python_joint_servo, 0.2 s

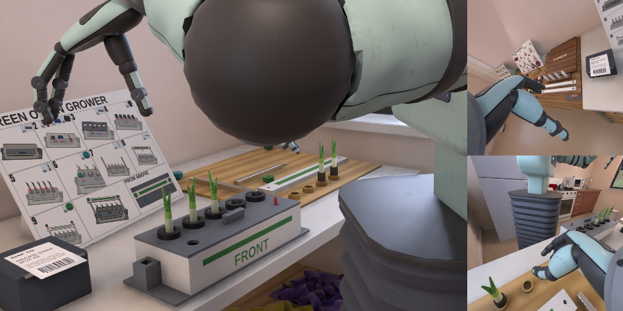R joints 40 94 -89 70 -75 117 35, 162 -549 121, -65 8 -76, 11 99 0, 15, tips 13 20 104, 13 59 106, 5 36 62. L joints 71 48 -43 119 103 -131 119, 457 114 335, 0 0 -100, -100 0 0, 81, tips 13 10 103, 18 -89 104, 3 -90 105. Torso joints 359. Base. Camera 327 679 421, -2 -97 -25, -100 3 -5
right.servo_j([0.699, 1.644, -1.553, 1.220, -1.315, 2.037, 0.618])
right.gripper.move(0.015)
right.move_thumb(0.013, 0.020, 0.104)
right.move_index(0.013, 0.059, 0.106)
right.move_middle(0.005, 0.036, 0.062)
left.servo_j([1.242, 0.834, -0.750, 2.078, 1.801, -2.288, 2.069])
left.gripper.move(0.081)
left.move_thumb(0.013, 0.010, 0.103)
left.move_index(0.018, -0.089, 0.104)
left.move_middle(0.003, -0.090, 0.105)
torso.move(0.359)
base.move(0.000, 0.000, 0.000)

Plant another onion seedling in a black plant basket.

right.servo_j([0.686, 1.603, -1.607, 1.098, -1.453, 2.119, 0.394])
